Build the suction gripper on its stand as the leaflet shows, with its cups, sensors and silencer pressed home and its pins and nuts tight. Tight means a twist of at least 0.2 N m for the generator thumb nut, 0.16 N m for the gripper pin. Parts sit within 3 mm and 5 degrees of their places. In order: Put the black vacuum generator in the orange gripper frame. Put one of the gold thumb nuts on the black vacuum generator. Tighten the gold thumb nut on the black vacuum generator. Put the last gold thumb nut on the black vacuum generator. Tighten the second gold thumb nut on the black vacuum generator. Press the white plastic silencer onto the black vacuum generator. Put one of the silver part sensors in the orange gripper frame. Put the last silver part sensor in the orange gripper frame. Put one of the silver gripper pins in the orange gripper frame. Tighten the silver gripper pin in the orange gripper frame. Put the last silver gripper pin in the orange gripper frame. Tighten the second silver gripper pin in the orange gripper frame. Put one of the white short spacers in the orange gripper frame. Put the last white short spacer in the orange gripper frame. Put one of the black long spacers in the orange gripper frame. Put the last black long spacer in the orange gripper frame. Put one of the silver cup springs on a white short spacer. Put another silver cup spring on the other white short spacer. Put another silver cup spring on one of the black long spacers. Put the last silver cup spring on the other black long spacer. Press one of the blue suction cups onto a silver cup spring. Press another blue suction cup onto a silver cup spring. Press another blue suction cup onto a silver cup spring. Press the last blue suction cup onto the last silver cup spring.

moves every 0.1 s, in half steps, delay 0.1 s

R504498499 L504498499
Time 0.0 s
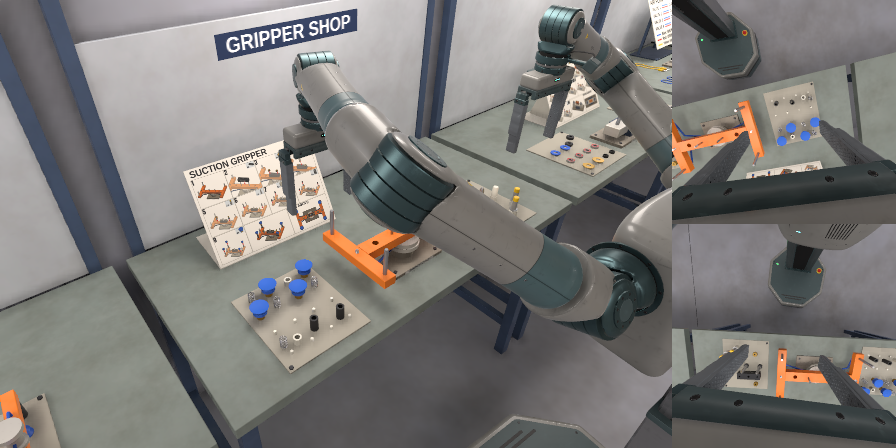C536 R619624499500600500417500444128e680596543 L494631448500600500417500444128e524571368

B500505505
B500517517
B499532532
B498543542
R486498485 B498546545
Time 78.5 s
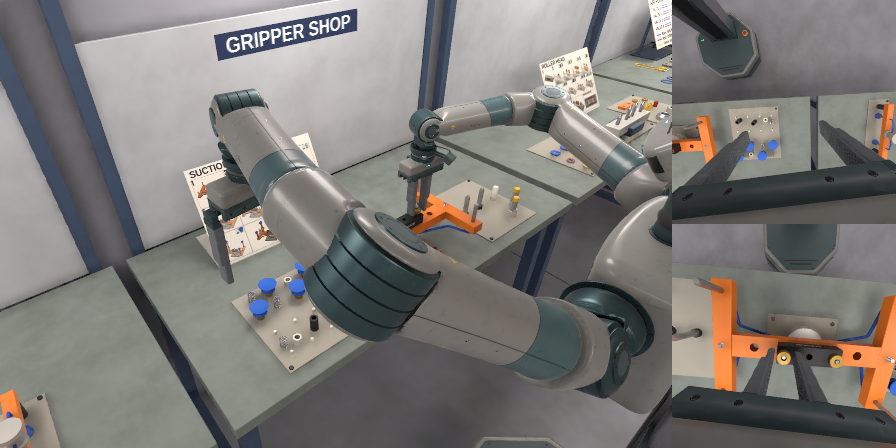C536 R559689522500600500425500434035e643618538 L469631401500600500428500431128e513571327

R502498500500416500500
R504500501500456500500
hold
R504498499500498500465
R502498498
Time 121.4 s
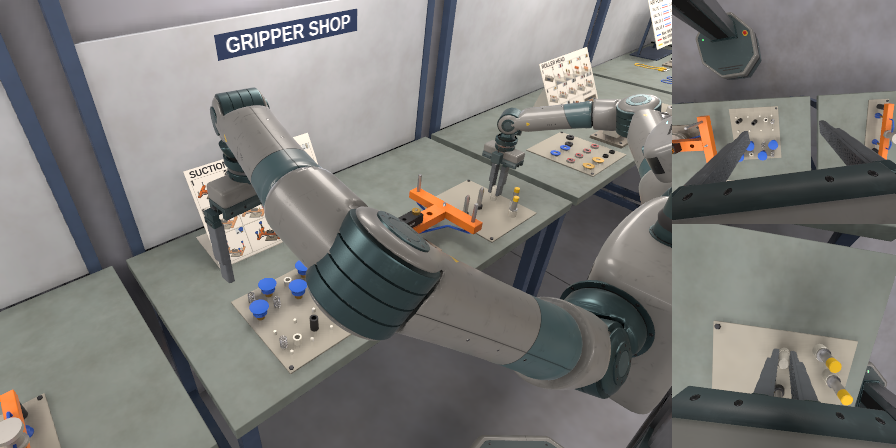C536 R640715587501600500563499422019e708625541 L469631401500600500428500431128e513572328

R499454496502496502500
R493430493500490500500
R483410483500484500500
R469400470500482500500
R452400453500482500500
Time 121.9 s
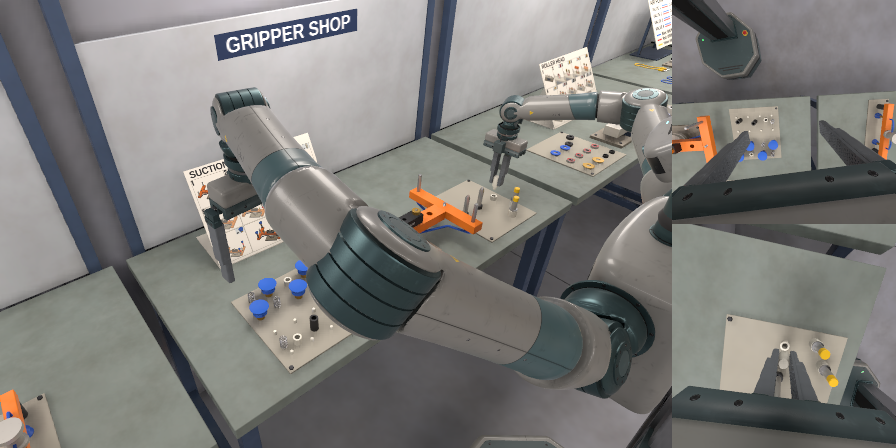C536 R638703586500600500568500426019e709621540 L469631401500600500428500431128e513571328

R434408439500482500500
R421422429498480498500e449454503
R412436423498480500500e438454505
R407446420498480500500
R405452418500480500500
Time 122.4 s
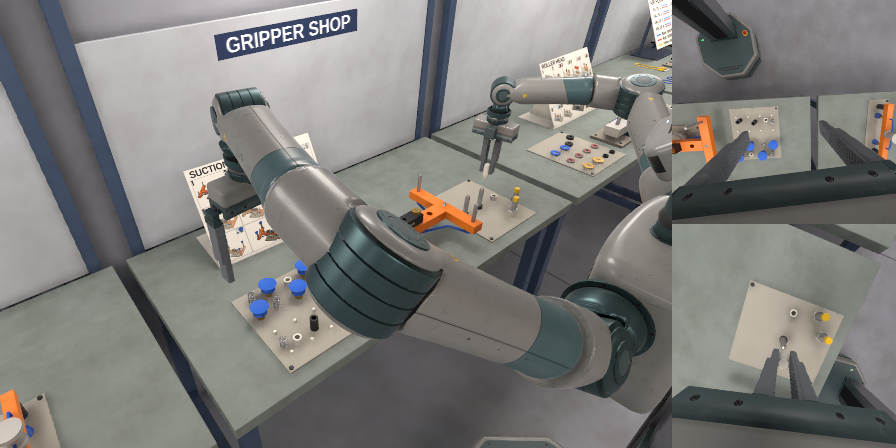C536 R621685572500600500578500437019e702611540 L469631401500600500428500431128e513571327

R403458416500480500500
R403462416500482502500
R403470418498482502500e414470495
R403476418498480502500
R403480418500480500500
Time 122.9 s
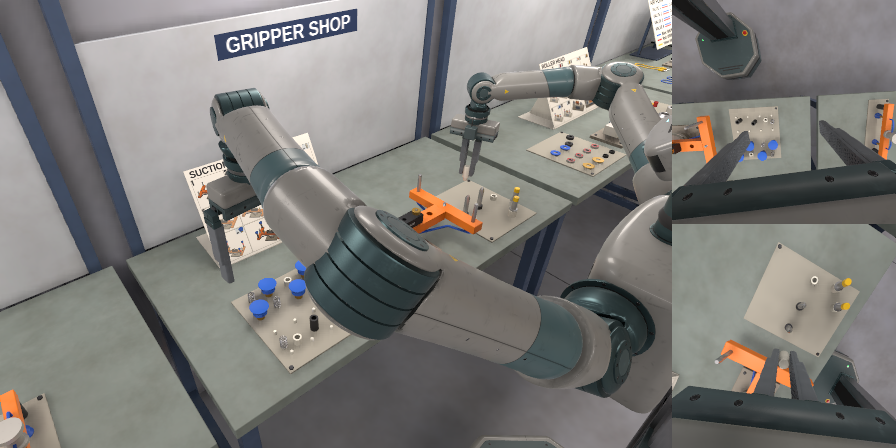C536 R599677554500600500586500449019e685604541 L469631401500600500428500431128e513571327

R401482419500480500500
R401484419500480500500
R401484417500482502500
R401488415500482502500e397484475
R403494418500480502500e395488471
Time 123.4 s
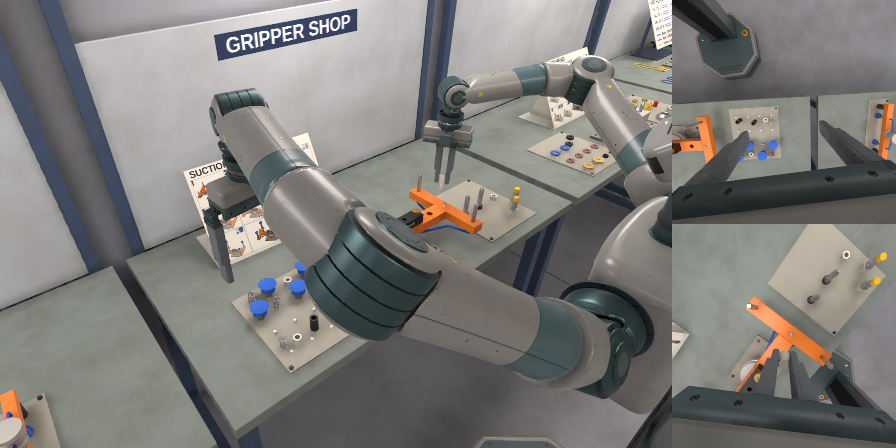C536 R577673536501600501593500463019e664599538 L469631401500600500428500431128e513571327

R402502422500480502500
R404512422500480502500
R413524430500480502500
R432540439500480502500
R453544457500482502500
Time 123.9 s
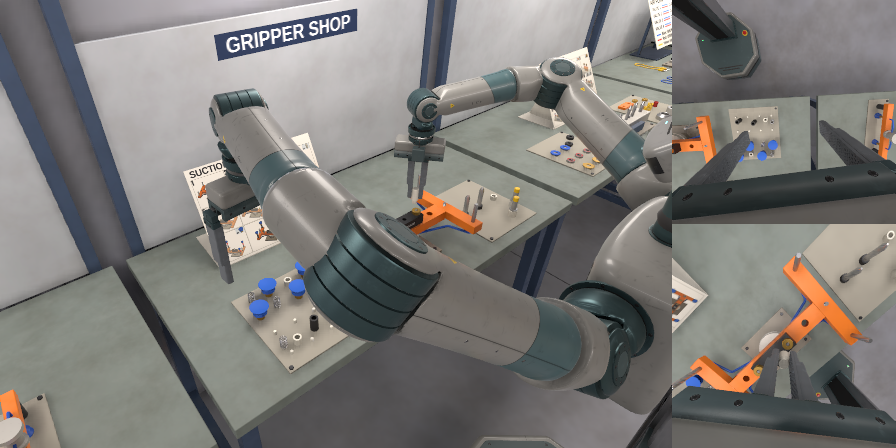C536 R555676519501600500598499478019e641598531 L469631401500600500428500431128e513571327

R474540475500482502500
R488528490500484502500
hold
hold
hold
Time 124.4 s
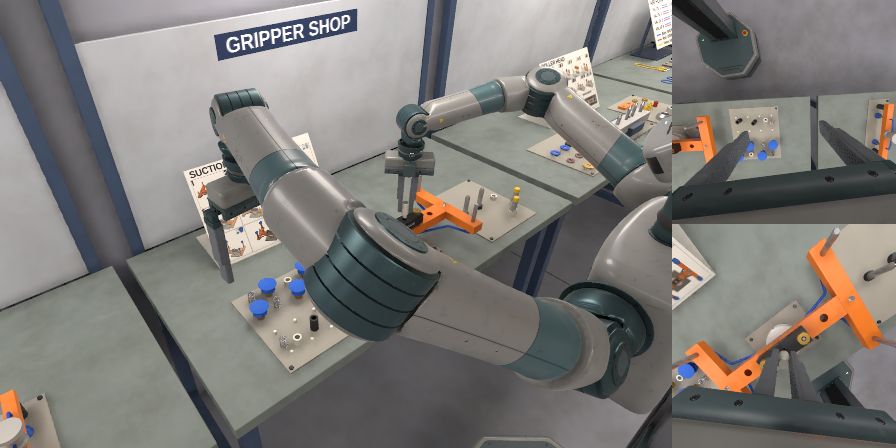C536 R550683515500600500599500489019e633603529 L469631401500600500428500431128e513571327

hold
hold
hold
R506498501
hold
hold
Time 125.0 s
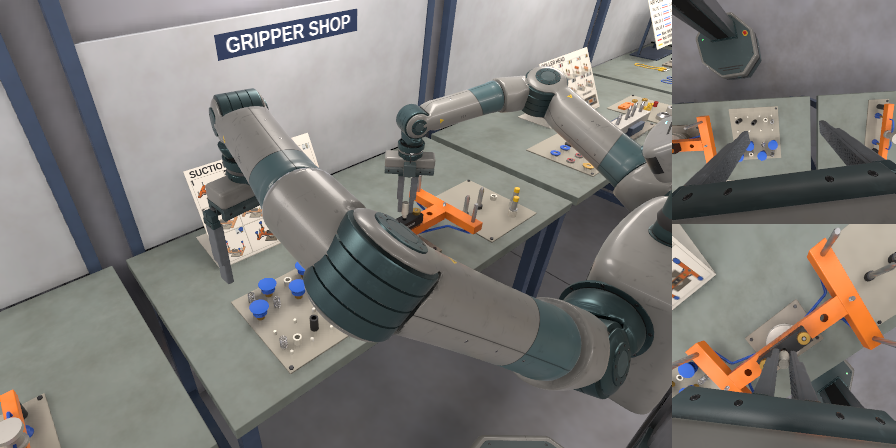C536 R550683515500600500599500489019e633603529 L469631401500600500428500431128e513571327

R504498501
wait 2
R504502501
R504506499
R504510499
R502510500
R502514500
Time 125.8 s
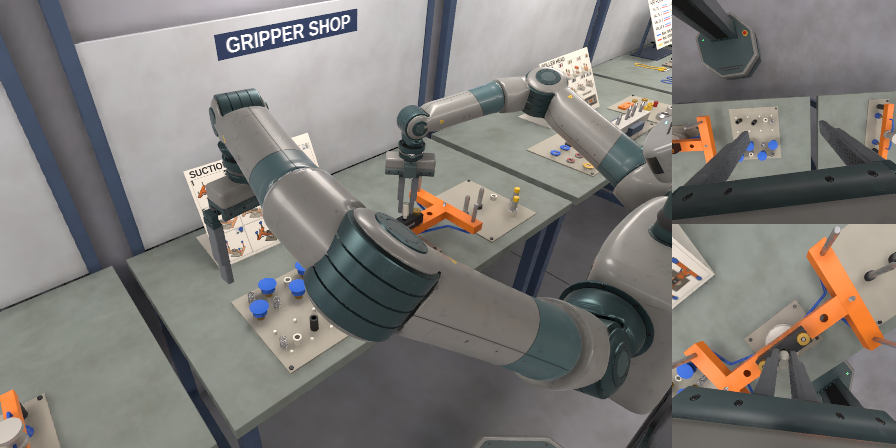C536 R550684515500600500599500489019e633604530 L469631401500600500428500431128e513571327

R504516501
R504512501
hold
hold
hold
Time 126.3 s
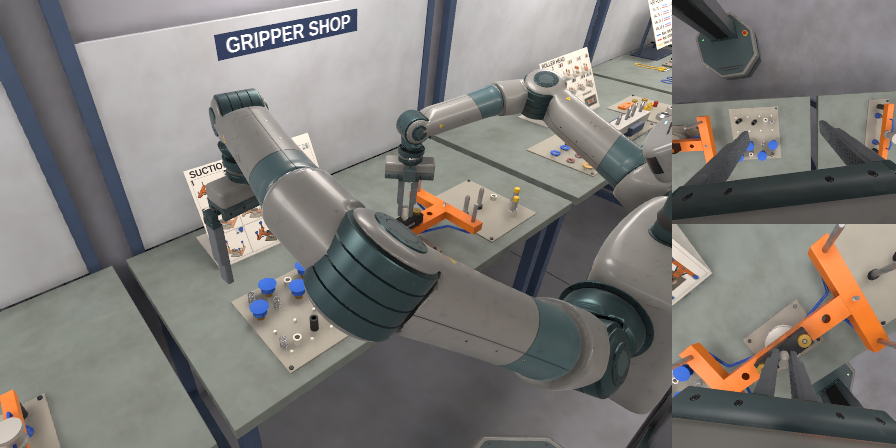C536 R550687515500600500599500489019e633605530 L469631401500600500428500431128e513571327

R504508499
R504514499
R504518501
R504516501
hold
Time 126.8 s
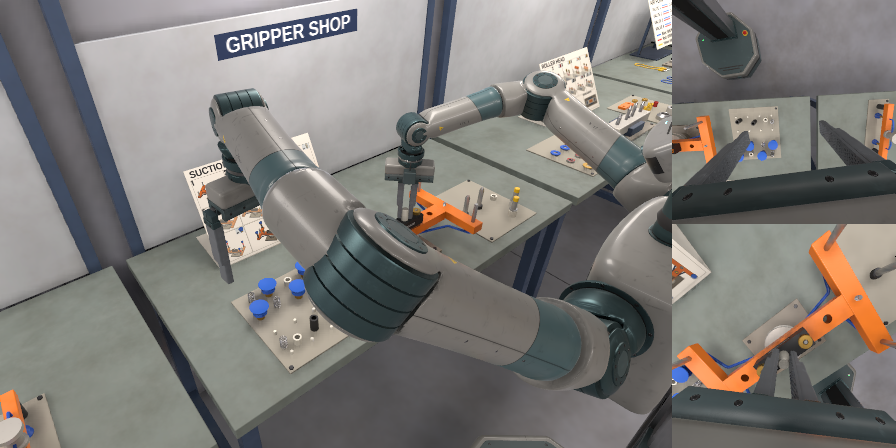C536 R550689515500600500599500489019e633606530 L469631401500600500428500431128e513571327

hold
hold
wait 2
R506506501
R506500501
R506498501
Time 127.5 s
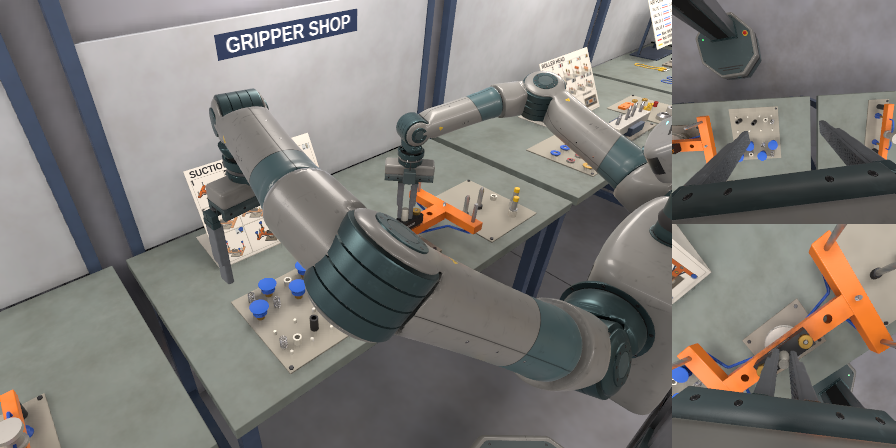C536 R550689515500600500599501489019e633606530 L469631401500600500428500431128e513571328

hold
hold
R506498501500500500521
hold
hold
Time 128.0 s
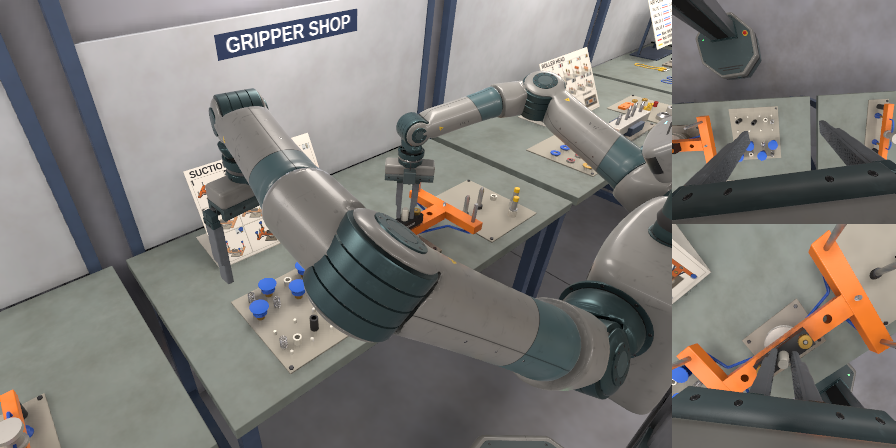C536 R550689515500600500599500489040e633606531 L469631401500600500428500431128e513571327

hold
R502494498
R502476498
R502452498
R506422501
R513404506500500500503
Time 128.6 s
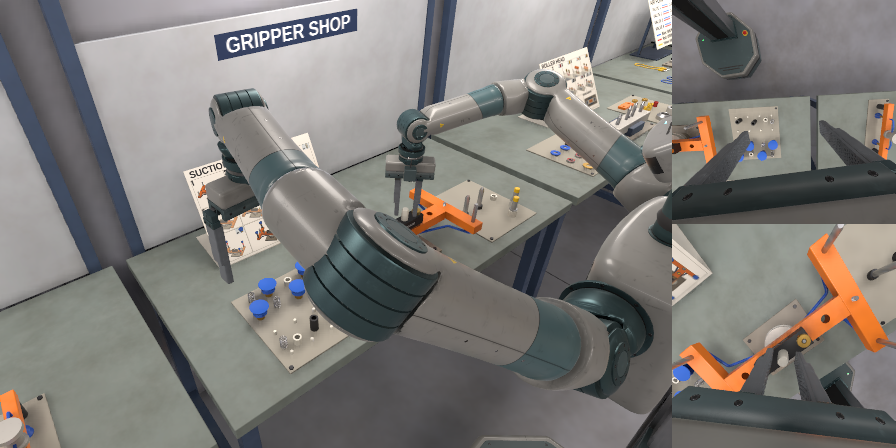C536 R550684515500600500599500489040e634602530 L469631401500600500428500431128e513571327

R541414520e536456500
R572440531500500498496
R598478542
R611506550500500500497
R616526553
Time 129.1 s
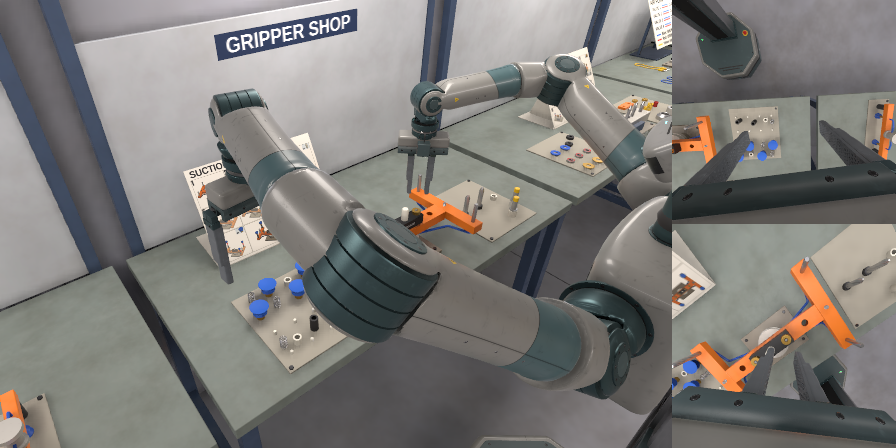C536 R560670520500600501599500489037e645596532 L469631401500600500428500431128e513571327

R618530556
R618532554
R619532552e610526524
R615534551500500498503
R613534553500500498497
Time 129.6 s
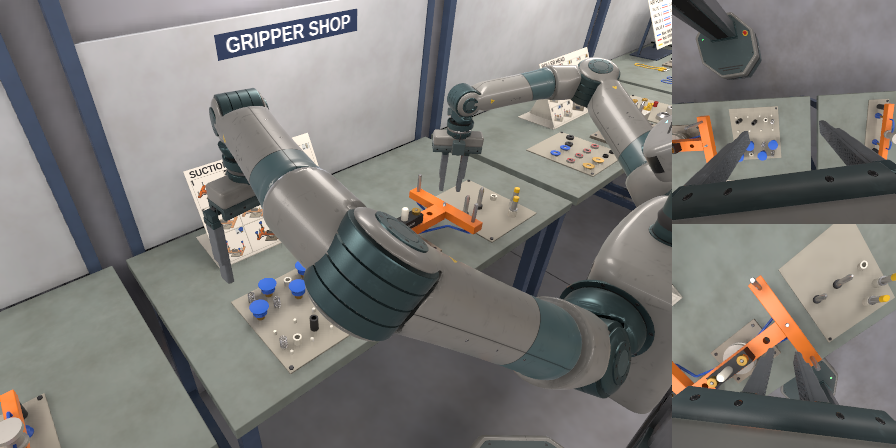C536 R586677532499600500599501489036e671601539 L469631401500600500428500431128e513571327

R614534553
R618534556
R620532554
R621530550e610538489
R617530549e604536484
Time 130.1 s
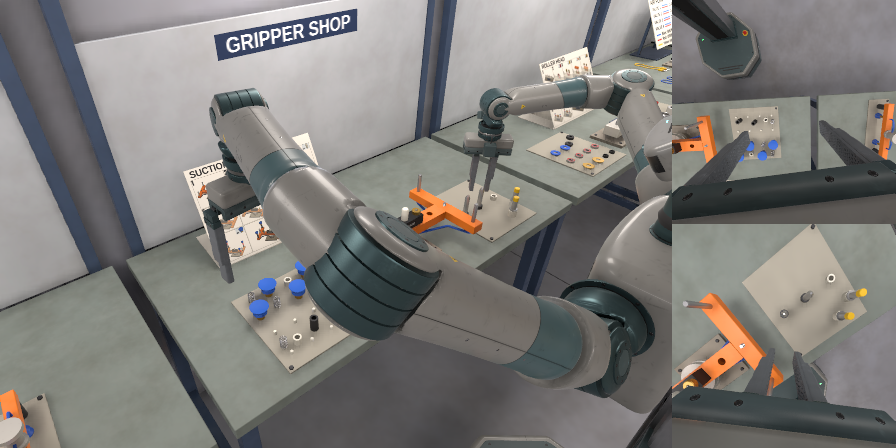C536 R611684544500600500599500489033e697609541 L469631401500600500428500431128e513571327

R613530551500500500503e597538481
R613528553e593540478
R611528552500500498496
R597534546500500498500
R579542536
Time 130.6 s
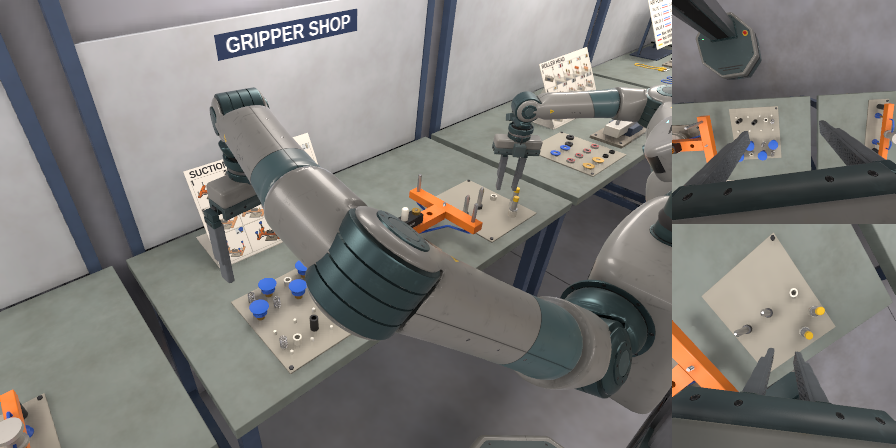C536 R637691556499600500599501489034e720618536 L469630401500600500428500431128e513571327

R553542524
R528538513
R511524504
hold
hold
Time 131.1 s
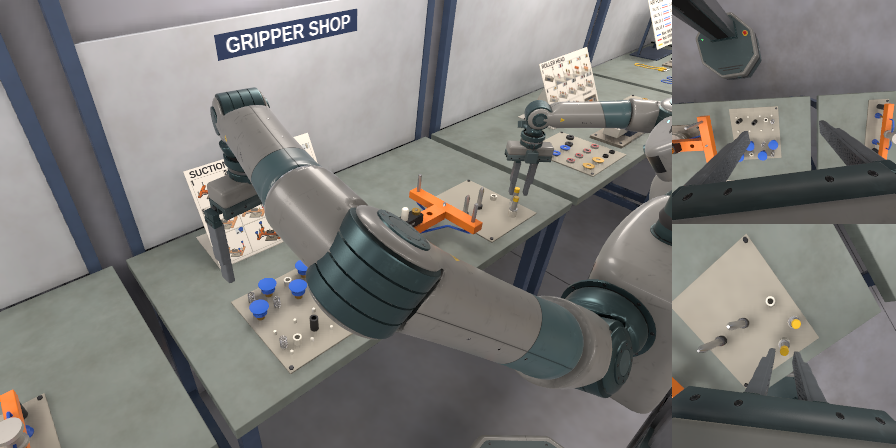C536 R648700561500600500599500489032e728625533 L469631401500600500428500431128e513571328

hold
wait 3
R498498498
hold
hold
hold
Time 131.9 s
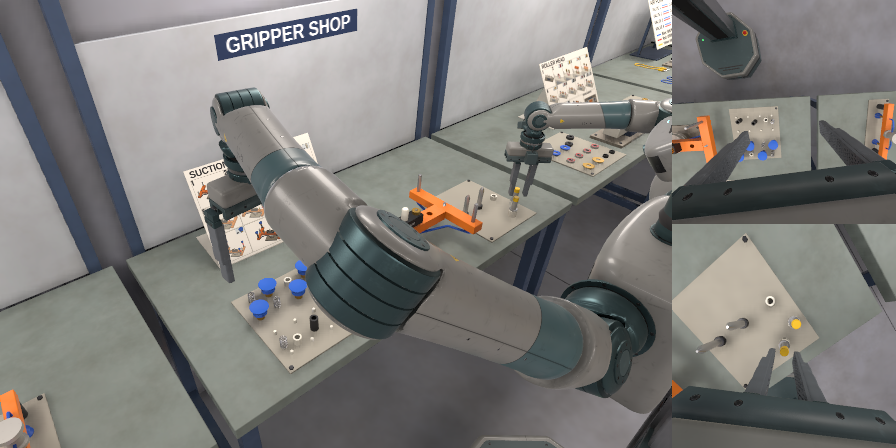C536 R648700561500600500599500489032e728625533 L469631401500600500428500431128e513571328

R502508500
R504522503
R504536503
R504544501
R502544500
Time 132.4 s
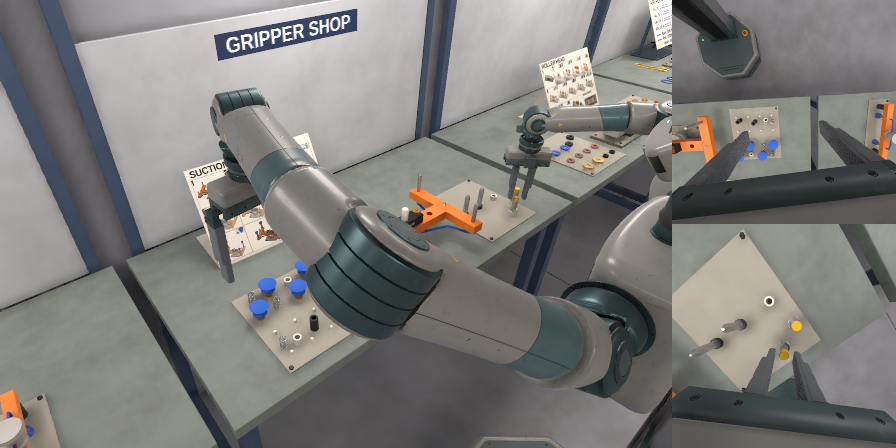C536 R648705562500600500599500489032e728626534 L469631401500600500428500431128e513571328

R500542500
R500532500
R500522500
R502512500
hold
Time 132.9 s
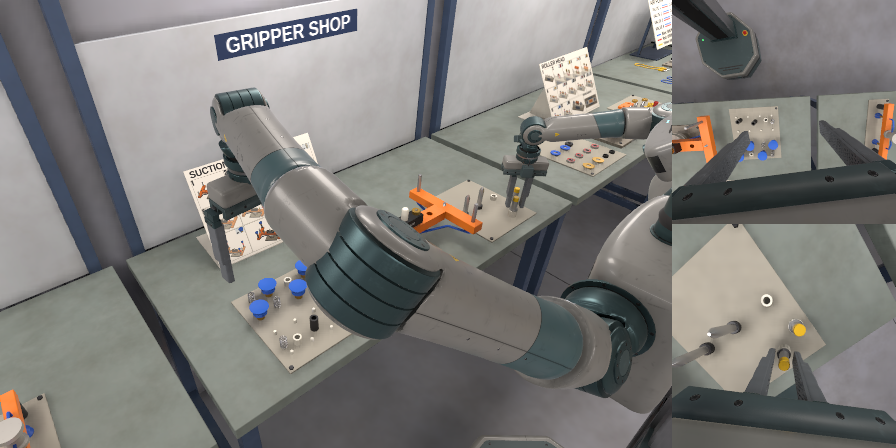C536 R648713562500600500599500489032e727628534 L469631401500600500428500431128e513571328

hold
hold
R500498498500500500468
hold
hold
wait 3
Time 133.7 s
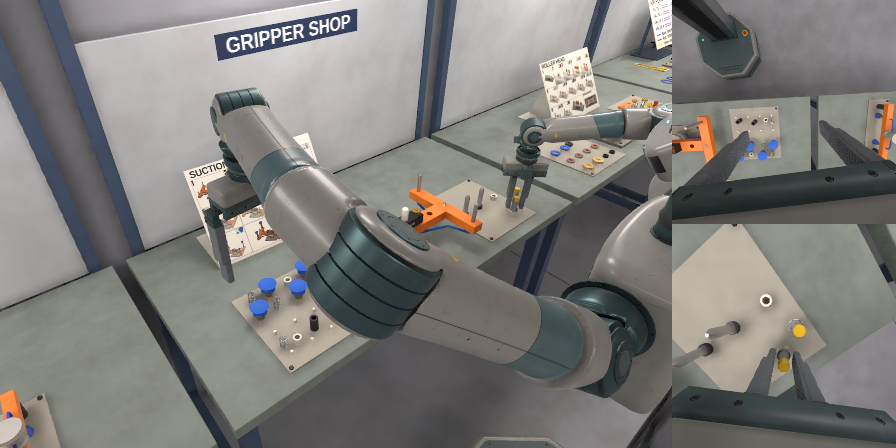C536 R648713562500600500599500489017e727628534 L469631401500600500428500431128e513571328

R500496498
hold
R500488498e496490501
R502474498
R499450496
R494426489
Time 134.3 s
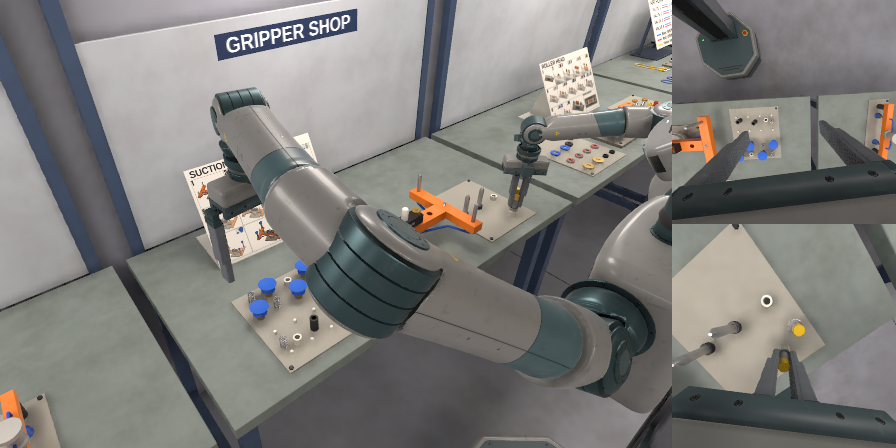C536 R648711562500600500599500489017e727627534 L469631401500600500428500431128e513571328

R473414479500498500500
R444414464
R419426453e433450523
R404436446500498500500e417446524
R396444443e409446522
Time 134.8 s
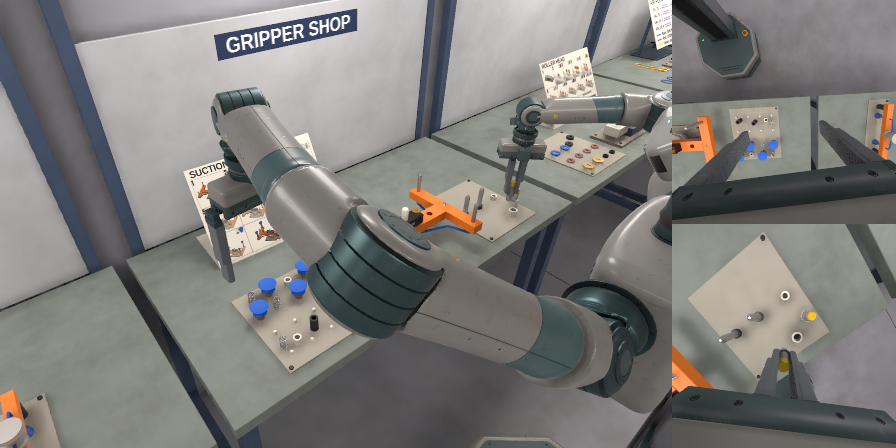C536 R638694556500600500600500490017e722621536 L469630401500600500428500431128e513571328

R396452437500498500500e403452521
R392458436e395454520
R388464435e387456516
R385464439500498502500e383458509
R385460439e382460503
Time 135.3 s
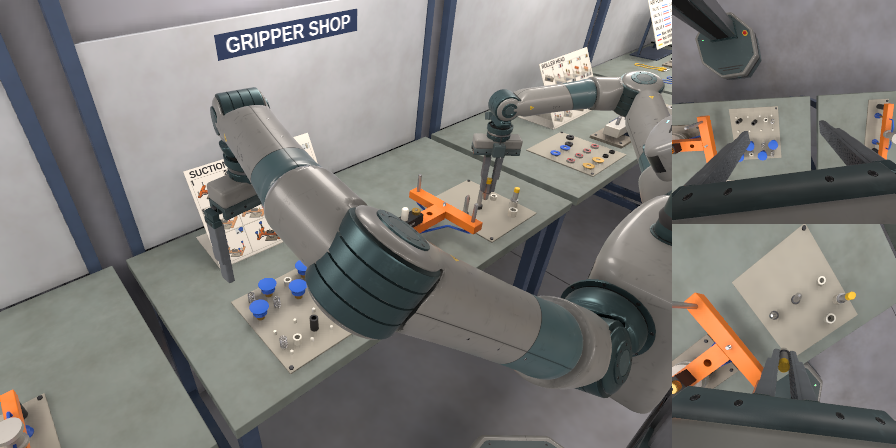C536 R611683541501600501600499491017e695608541 L469631401500600500428500431128e513571327

R387460437500496502500e383462497
R389460438e382464491
R390464436e381466485
R391464438
R391462438500498502500
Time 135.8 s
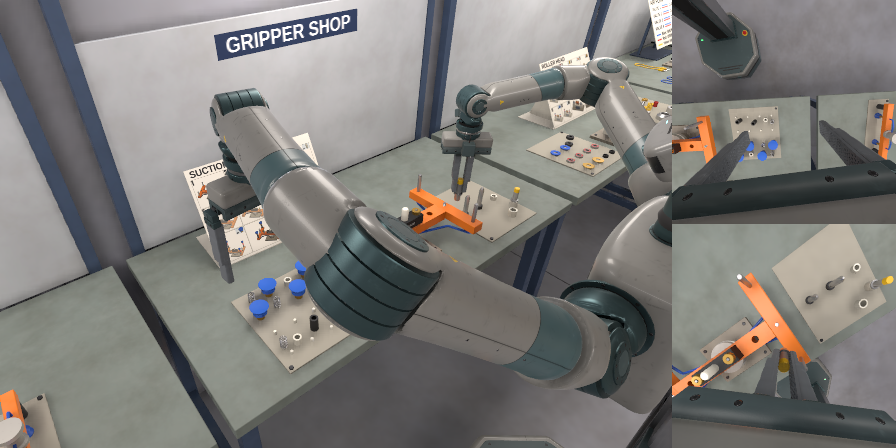C536 R587676529501600500600500493017e674601539 L469631401500600500428500431128e513571327

R393460438
R394462436
R390468434500498502500
R386476433
R383486437500498500500e376494443
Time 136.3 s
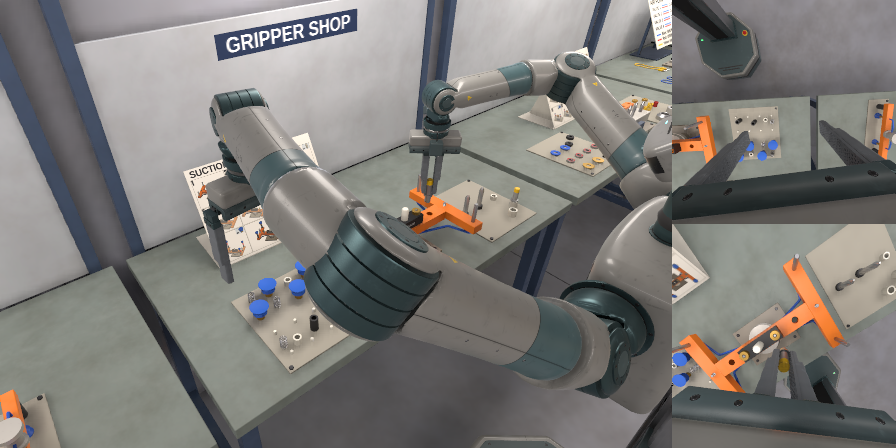C536 R562668515500600500600500494017e649595532 L469631401500600500428500431128e513571327

R383496438500498502500
R385508441
R396530443502498502500
R412556448502498502500
R432576459
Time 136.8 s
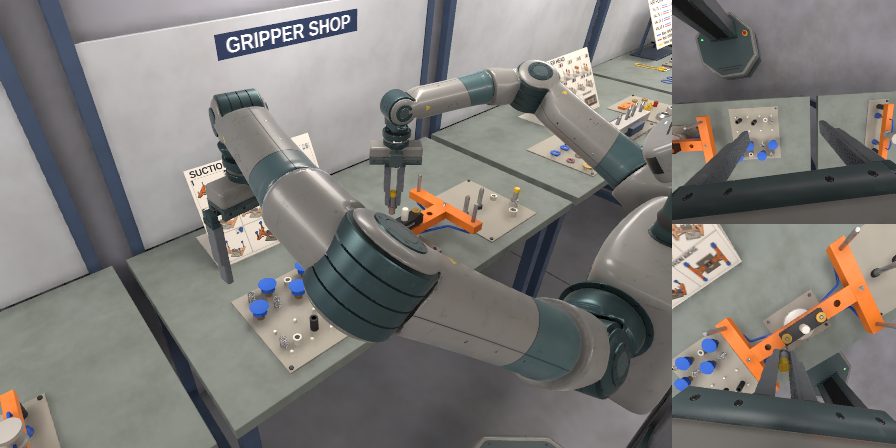C536 R537670502501600500600499496017e622596520 L469631401500600500428500431128e513571327

R456582476500498502500
R477574490500498502500
R492556497
R498536498500498502500
R502516498
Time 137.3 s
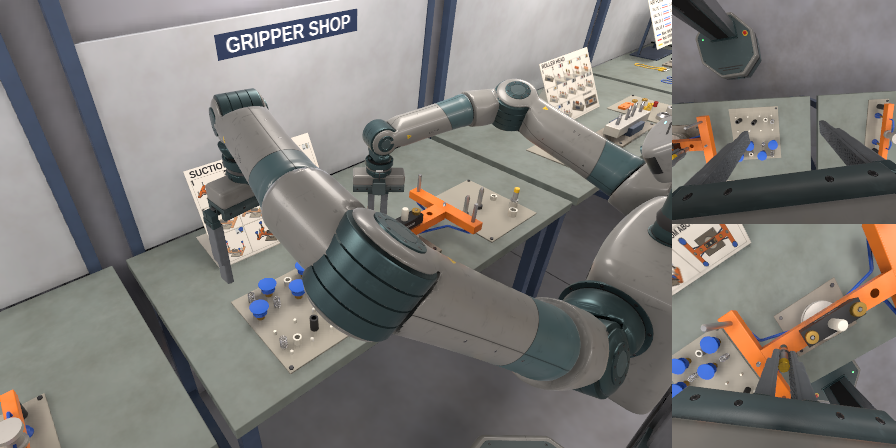C536 R528686497500600500600500497017e611606515 L469631401500600500428500431128e513571327

hold
hold
hold
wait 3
R506498501
hold
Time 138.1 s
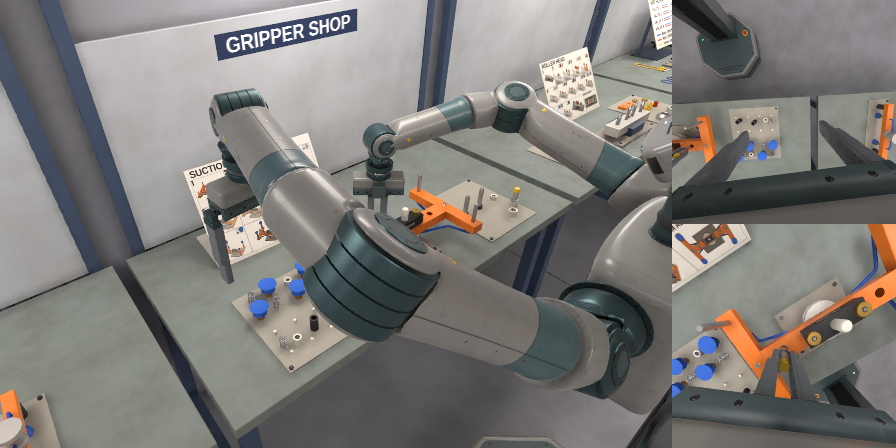C536 R528688497500600500600500498017e611607516 L469631401500600500428500431128e513571327

hold
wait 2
R502500502
R502502502
R504506503
R504510501
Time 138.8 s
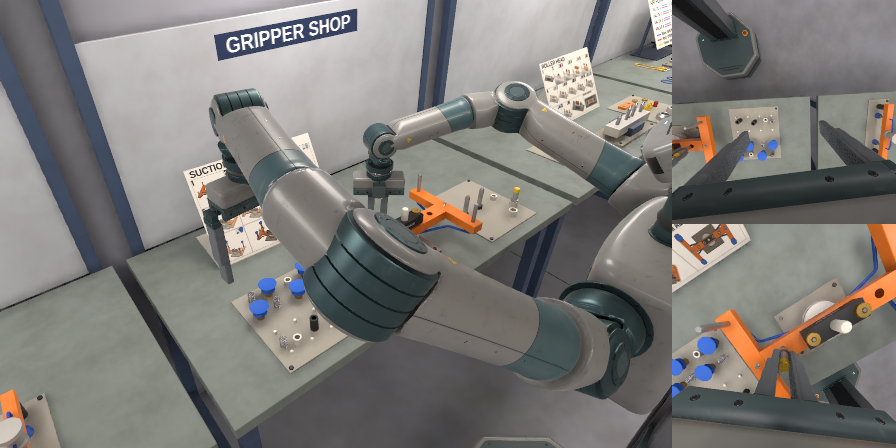C536 R528688498500600500600500498017e611607516 L469631401500600500428500431128e513571327

R504514499
R503516496
R503512496
hold
hold
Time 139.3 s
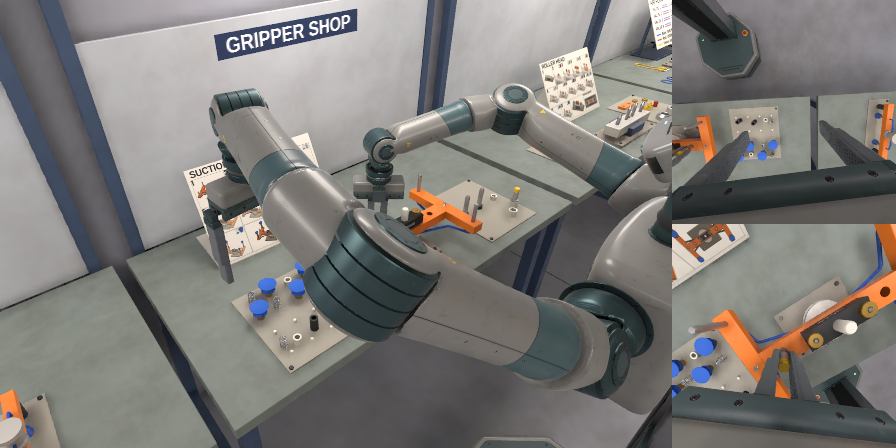C536 R528691497500600500600500498017e611609516 L469631401500600500428500431128e513571327

hold
R502506500
R502516498
R502520498
R504516499
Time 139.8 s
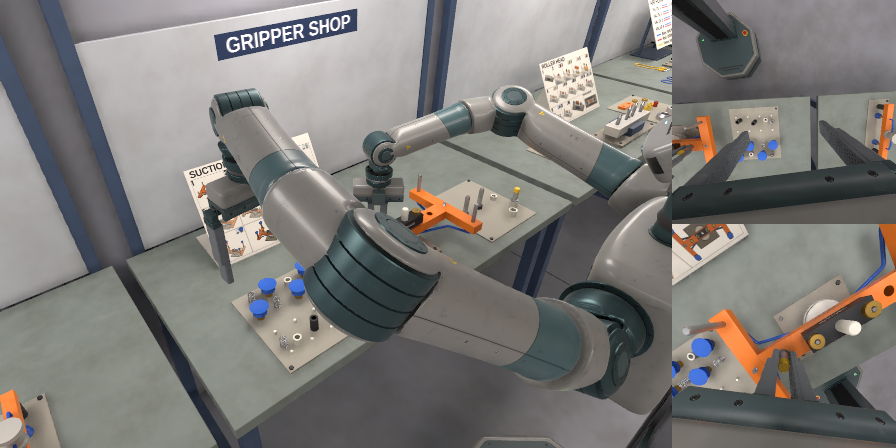C536 R528694497500600500600500498017e610611516 L469631401500600500428500431128e513571327

R504512499
R504508499
R502506498
hold
hold
R504498499500500500500
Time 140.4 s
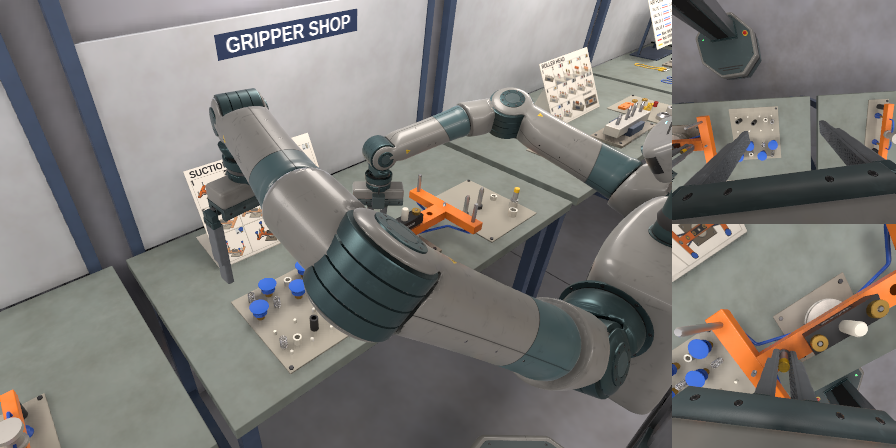C536 R528696497500600500600500498017e610611516 L469631401500600500428500431128e513571327

R506494499
R506492499
hold
hold
R506492499500500500525
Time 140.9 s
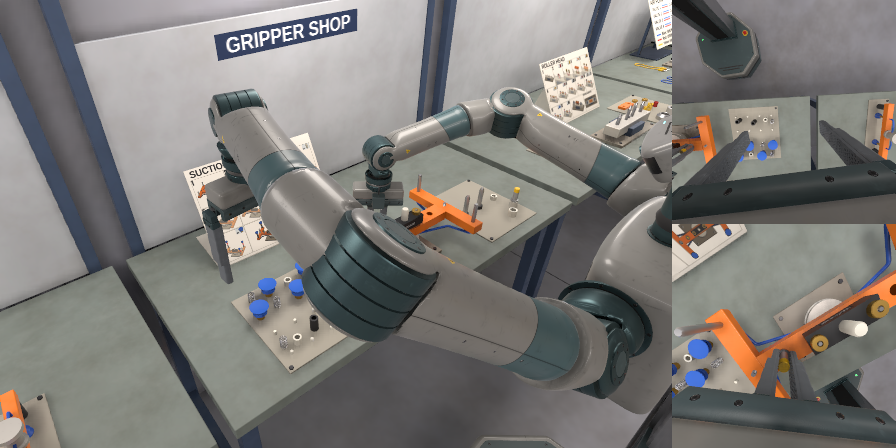C536 R528696497500600500600500498017e610611517 L469631401500600500428500431128e513571327

hold
hold
hold
R500496500
R502476500
